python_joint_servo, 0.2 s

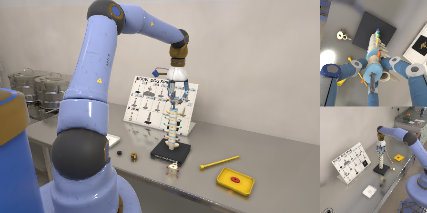R joints -9 34 -48 81 25 76 -17, 527 -185 259, 0 0 -100, 93 -38 0, 23, tips 0 -20 147, 18 10 146, -15 8 147. Torso joints 530. Base. Camera -270 -190 525, 93 8 -35, 10 -99 4
arm.servo_j([-0.166, 0.589, -0.832, 1.417, 0.432, 1.325, -0.300])
arm.gripper.move(0.023)
arm.move_thumb(0.000, -0.020, 0.147)
arm.move_index(0.018, 0.010, 0.146)
arm.move_middle(-0.015, 0.008, 0.147)
torso.move(0.530)
base.move(0.000, 0.000, 0.000)

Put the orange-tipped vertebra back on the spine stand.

arm.servo_j([-0.166, 0.594, -0.827, 1.433, 0.436, 1.305, -0.304])
arm.gripper.move(0.008)
arm.move_thumb(0.000, -0.007, 0.141)
arm.move_index(0.009, 0.002, 0.141)
arm.move_middle(-0.006, -0.003, 0.140)
